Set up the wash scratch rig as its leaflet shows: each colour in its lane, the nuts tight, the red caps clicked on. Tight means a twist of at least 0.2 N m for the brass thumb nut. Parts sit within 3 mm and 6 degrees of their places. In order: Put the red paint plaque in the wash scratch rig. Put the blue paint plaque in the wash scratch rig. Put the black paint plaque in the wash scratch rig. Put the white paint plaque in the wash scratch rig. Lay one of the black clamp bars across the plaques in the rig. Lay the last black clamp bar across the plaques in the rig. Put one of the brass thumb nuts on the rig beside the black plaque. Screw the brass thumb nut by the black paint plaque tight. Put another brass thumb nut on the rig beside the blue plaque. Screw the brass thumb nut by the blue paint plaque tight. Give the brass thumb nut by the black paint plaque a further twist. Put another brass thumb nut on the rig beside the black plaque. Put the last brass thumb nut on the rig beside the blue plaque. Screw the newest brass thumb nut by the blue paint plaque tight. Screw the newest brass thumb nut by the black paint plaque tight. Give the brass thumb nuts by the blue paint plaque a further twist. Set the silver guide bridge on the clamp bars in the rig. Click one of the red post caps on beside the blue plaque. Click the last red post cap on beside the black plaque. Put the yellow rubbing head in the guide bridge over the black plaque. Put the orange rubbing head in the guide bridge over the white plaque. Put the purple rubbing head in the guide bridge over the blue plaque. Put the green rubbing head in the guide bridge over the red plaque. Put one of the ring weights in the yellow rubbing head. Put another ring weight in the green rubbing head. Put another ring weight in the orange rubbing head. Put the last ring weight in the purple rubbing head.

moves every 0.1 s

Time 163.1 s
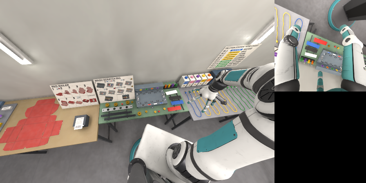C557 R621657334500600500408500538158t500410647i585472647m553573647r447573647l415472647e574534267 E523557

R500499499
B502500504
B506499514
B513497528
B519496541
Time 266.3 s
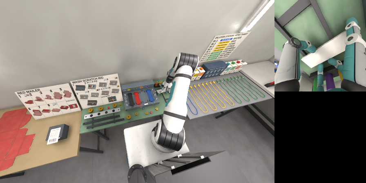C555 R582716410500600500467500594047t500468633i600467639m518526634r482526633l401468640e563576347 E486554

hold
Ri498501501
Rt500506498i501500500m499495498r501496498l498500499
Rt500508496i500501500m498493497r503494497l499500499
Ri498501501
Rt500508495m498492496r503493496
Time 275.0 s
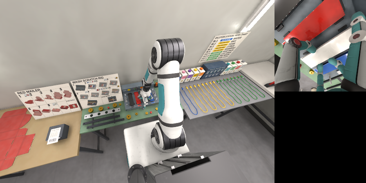C555 R521704374500600500597500524047t500469632i608463632m519525633r482525633l396466636e530551329 E486554

R501501499
R501502500
R501502501
R501502501
R501501500
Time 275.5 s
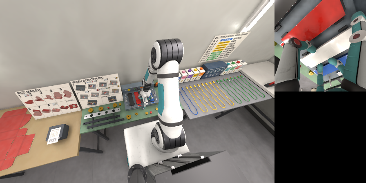C555 R521706375500600500597500524047t500469632i608463632m519525633r482525633l396466636e530552330 E486554

R501501499500499500500
R502502499
R502502500500500500500
R501502500
R501502499
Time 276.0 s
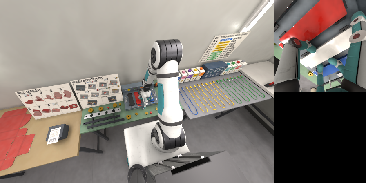C555 R522707375500600500597500525047t500469632i608463632m519525633r482525633l396466636e530553331 E486554

R501503499
R501499499
hold
hold
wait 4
R500499499
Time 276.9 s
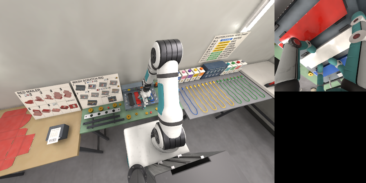C555 R522707375500600500597500525047t500469632i608463632m519525633r482525633l396466636e530553331 E486554

hold
R500500499
hold
R500500499
R500500499
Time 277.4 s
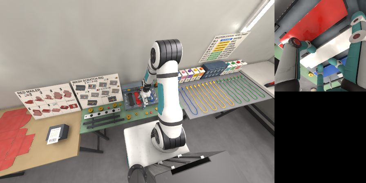C555 R521707375500600500597500525047t500469632i608463632m519525633r482525633l396466636e529553331 E486554

hold
R501500500
R501500500
R501500499
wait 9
Rt500506497i501500499m500496498r500496498l498500498
Rt500501500i501500500m500499500r500499500l499500500
R501499500t500500501i500500501m500501500r500501500l501500500
R500497500t500499500i499500501m501501500r499501500l501500501
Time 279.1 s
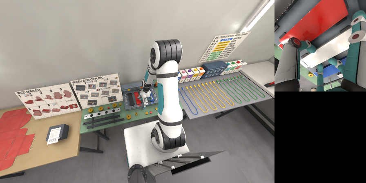C555 R521707375500600500597500525048t500468633i610462631m519526633r482526633l394466635e529553331 E486554

R500496500t500499500i499500500m501501501r499501501
R501495499t500499501i501500498m501501502r498501502
R502493499t500499502i502500498m502502503r498502503l499500499
R502491499t500498503i506499495l496499496
R502486498i507499494l494498495
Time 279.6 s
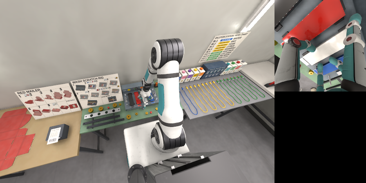C555 R521705375500600500597500525053t500467635i606464635m521528636r480528636l395466635e530551329 E486554

R501481498l494498495
R500475499
R500471500l497499498
R500472500i502500498
R501476499
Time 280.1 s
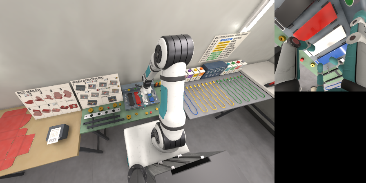C555 R521692375500600500597500525054t500466636i611463630m521528636r479528636l387463629e531544319 E486554

R501482499
R501489500i503499497
R501495500
hold
hold
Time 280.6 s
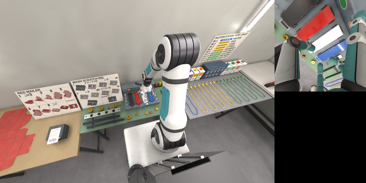C555 R521686375500600500597500525054t500466636i612464630m521528636r479528636l387463629e532541316 E486554

Ri502500498
Rt500499501r500500501
Rt500492505m504506505r496506505
Rt500475512i502499498m514519512r486519512
Rt500459512m525535512r475534512
Rt500455505m525535506r475535506
Ri501500499
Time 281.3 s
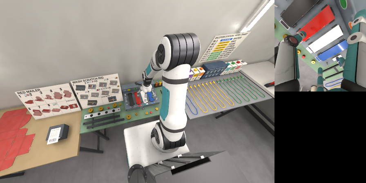C555 R521686375500600500597500525130t500427649i613463629m543559650r458558650l387463629e532541316 E486554

Rt500483497m510514497r489514497
hold
Rt500496499
Rt500499500i502499498
R500499499t500501500
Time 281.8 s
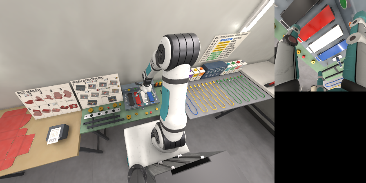C555 R521686375500600500597500525158t500409646i612464630m553572647r447572647l387463629e532541316 E486554

R494498495500497500500
R487498490500494500500t500501500i501500499
R479498484500490500500
R473498479500487500500
R468497476500485500500
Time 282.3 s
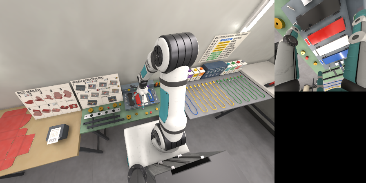C555 R511686367501600500591499541158t500410646i613464629m553572647r447572647l387463629e529540312 E486554

R466495476500484501500
R465495475500483501500
R465495476500483501500
R466496474499483500500
R466498474499483500500
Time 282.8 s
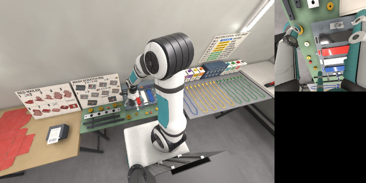C555 R493684355501600500576499565158t500410646i613464629m553572647r447572647l387463629e522537304 E486554

R466499474500483501500
R467500475500483501500
R468501476499483501500
R469502477499483501500
R468503477500484501500
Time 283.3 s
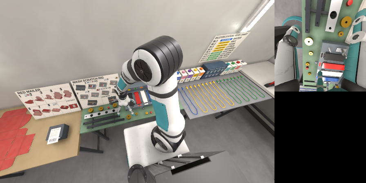C555 R473685340501600500549499587158t500410646i613464629m553572647r447572647l387463629e515538300 E486554

R467503476500484501500
R468504476499483501500
R469504478499483501500
R468505479500483501500
R468506479500483500500
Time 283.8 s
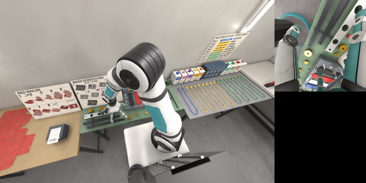C555 R455687328500600501518499598158t500410646i613464629m553572647r447572647l387463629e505541297 E486554

R468505479500483500500
R468503478499483501500
R468503478499483501500
R467503479500484501500
R472503481500486501500
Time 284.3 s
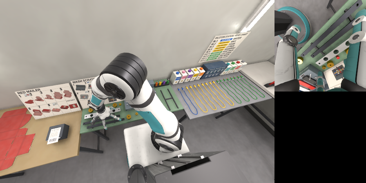C555 R437690317500600500487500599158t500410646i613464629m553572647r447572647l387463629e494545293 E486554

R479503485500489500500
R487502490499492500500
R492501493499495501500
R497500497500498501500
hold
